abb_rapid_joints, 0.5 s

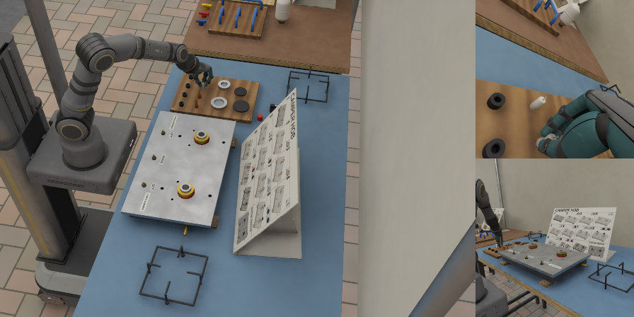R joints -11 18 40 111 -33 21 27, 382 352 24, 0 0 -100, 70 71 0, 3, tips 13 31 104, 19 45 105, 5 48 105. Torso joints 461. Base. Camera 713 -1008 1229, -9 65 -76, 98 17 3
MoveAbsJ [-10.6,17.5,39.9,110.7,-32.6,21.2,26.9], vmax, fine, tool0;
g_MoveTo 3.0;
Set_thumb [12.8,30.7,103.9];
Set_index [18.9,44.6,104.8];
Set_middle [5.1,48.1,104.9];
Set_torso [460.8];
Set_base [0.0,0.0,0.0];

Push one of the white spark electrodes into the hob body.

MoveAbsJ [-6.7,15.4,43.9,108.9,-27.2,24.8,21.8], vmax, fine, tool0;
g_MoveTo 0.0;
Set_thumb [13.8,47.7,96.9];
Set_index [17.5,36.9,101.6];
Set_middle [4.8,38.2,100.0];
